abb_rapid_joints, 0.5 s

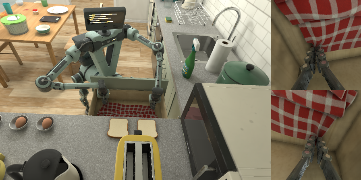R joints 51 72 -75 133 -100 78 103, 313 -216 667, -17 17 -97, -71 -71 0, 5. L joints 90 3 -118 58 108 -82 6, 597 29 667, -18 18 -97, -70 -71 0, 2. Torso joints 279. Camera 1059 -709 1686, -47 53 -70, 70 71 6
T_ROB_R: MoveAbsJ [50.6,72.5,-75.0,133.0,-100.0,77.7,103.2], vmax, fine, tool0;
T_ROB_R: g_MoveTo 5.4;
T_ROB_L: MoveAbsJ [90.3,3.2,-117.7,57.5,107.5,-82.0,5.9], vmax, fine, tool0;
T_ROB_L: g_MoveTo 2.4;
Set_torso [278.9];

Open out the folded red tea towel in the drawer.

T_ROB_R: MoveAbsJ [51.9,73.2,-73.7,133.9,-98.1,79.4,103.3], vmax, fine, tool0;
T_ROB_R: g_MoveTo 4.8;
T_ROB_L: MoveAbsJ [91.6,4.0,-116.8,59.1,107.6,-82.8,6.4], vmax, fine, tool0;
T_ROB_L: g_MoveTo 0.0;
